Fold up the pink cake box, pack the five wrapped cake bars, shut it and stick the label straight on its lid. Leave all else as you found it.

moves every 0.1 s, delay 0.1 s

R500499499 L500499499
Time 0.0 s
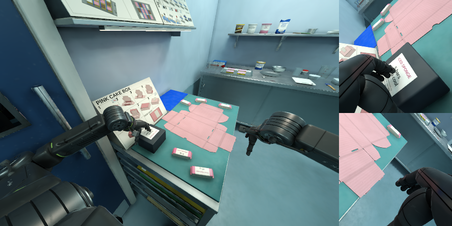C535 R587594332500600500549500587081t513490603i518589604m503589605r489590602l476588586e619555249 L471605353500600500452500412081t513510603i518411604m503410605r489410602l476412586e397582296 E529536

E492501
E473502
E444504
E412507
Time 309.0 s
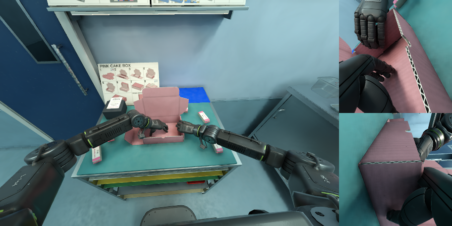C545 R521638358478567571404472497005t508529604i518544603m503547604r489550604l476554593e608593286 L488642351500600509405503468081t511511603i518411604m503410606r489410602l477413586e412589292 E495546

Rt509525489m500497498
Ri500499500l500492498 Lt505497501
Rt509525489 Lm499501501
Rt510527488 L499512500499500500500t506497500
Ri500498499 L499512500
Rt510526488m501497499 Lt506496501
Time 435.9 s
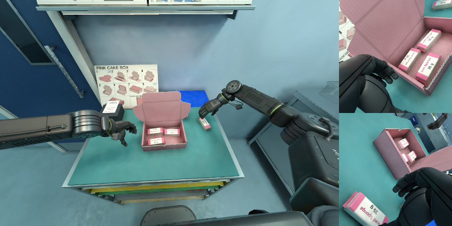C546 R560623367495599516405500467057t513504605i517574606m503575605r489575602l477576591e605569301 L455608319516598485463492407058t512496604i518426605m504425605r490425602l477424591e378548256 E495546

L454483474503520487500
L471488484502514492500
hold
L494497496
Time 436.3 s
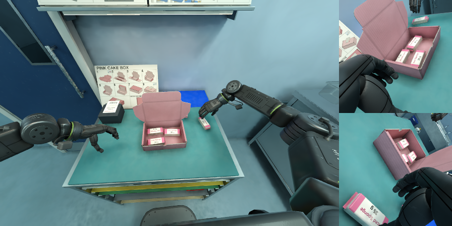C546 R560622368495599516405500467057t513504605i517574606m503575605r489575602l477576591e605569302 L442603312525595483446499416058t512496604i518426605m504425605r490425602l477424591e375552240 E495546

hold
hold
hold
hold
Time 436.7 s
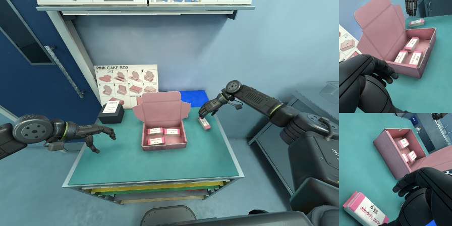C546 R560623367495599516405500467057t513504605i517574606m503575605r489575602l477576591e605569301 L440603311525595482443500418058t512496604i518426605m504425605r490425602l477424591e374553238 E495546

hold
R500500499
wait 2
R500520499
R501539500
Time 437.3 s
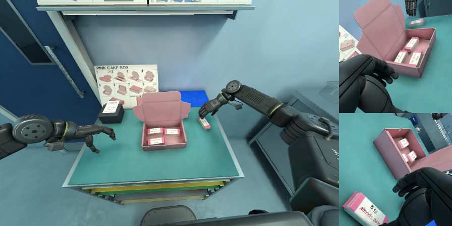C546 R560624368495599516405500467057t513504605i517574606m503575605r489575602l477576591e605570301 L440603311525595482443500418058t512496604i518426605m504425605r490425602l477424591e375553238 E495546

R501549500
R501545500t500502500i500499500m500497500r500498500l500496501
R501533499501500500500t500504500i500497500m500495500r500495500l500494501
R500521498t500504500m500495500
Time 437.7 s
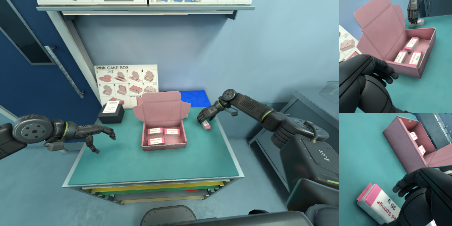C546 R560637368494599516405500467056t513505605i517574606m503573605r489574602l477574592e602575302 L440603311525595482443500418058t512496604i518426605m504425605r490425602l477424591e375553238 E495546

Rt500504500i500497500
R500504498t500499500i500501500m500499500r500498500
Rt500505500i500498500m500498500r500499500
Rt500501500i501499500m500498500r500498500
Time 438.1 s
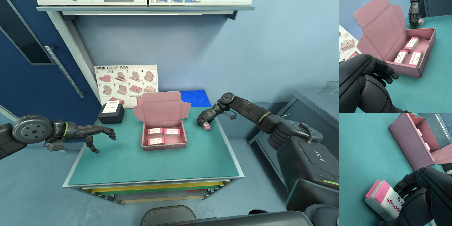C546 R560641368494598517405500467050t513508605i517571606m503569605r489569602l477570592e600578302 L440603311525595482443500418058t512496604i518426605m504425605r490425602l477424591e375553238 E495546

Rt500504500i501496500m500495500r500495500l500497500
Rt500504500i500496500m500495500
Ri500496500m500495500r500495500
Rt500504500i500495500m500495500r500495500l500497499
